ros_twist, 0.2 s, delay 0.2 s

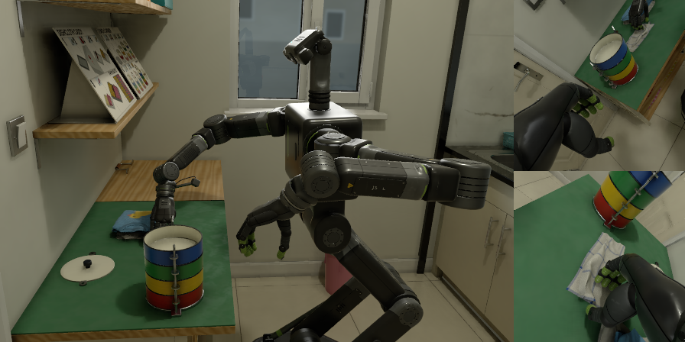R 470 -83 20, 0 -1 -100, 5 100 -1, 40, tips 15 20 124, 21 74 125, 4 75 125, -12 76 122, -28 77 109. L 227 435 245, 1 -1 -100, -87 50 -1, 50, tips 15 -15 125, 21 -79 126, 4 -80 125, -13 -79 122, -27 -82 109. Base. Camera 371 1274 700, -13 -94 -31, -99 13 3

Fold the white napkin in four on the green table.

right_twist: {linear: {x: -0.002, y: 0.005, z: -0.012}, angular: {x: 0.00, y: 0.00, z: 0.00}}
right_gripper: {position: 0.040}
right_thumb: {thumb_x: 0.000, thumb_y: 0.000, thumb_z: 0.000}
right_index: {index_x: 0.000, index_y: 0.000, index_z: 0.000}
right_middle: {middle_x: 0.000, middle_y: 0.000, middle_z: 0.000}
right_ring: {ring_x: 0.000, ring_y: 0.000, ring_z: 0.000}
right_little: {little_x: 0.000, little_y: 0.000, little_z: 0.000}
left_twist: {linear: {x: -0.002, y: 0.000, z: 0.000}, angular: {x: 0.00, y: 0.00, z: 0.00}}
left_gripper: {position: 0.050}
left_thumb: {thumb_x: 0.000, thumb_y: 0.000, thumb_z: 0.000}
left_index: {index_x: 0.000, index_y: 0.000, index_z: 0.000}
left_middle: {middle_x: 0.000, middle_y: 0.000, middle_z: 0.000}
left_ring: {ring_x: 0.000, ring_y: 0.000, ring_z: 0.000}
left_little: {little_x: 0.000, little_y: 0.000, little_z: 0.000}
cmd_vel: {linear: {x: 0.000, y: 0.000}, angular: {z: 0.00}}
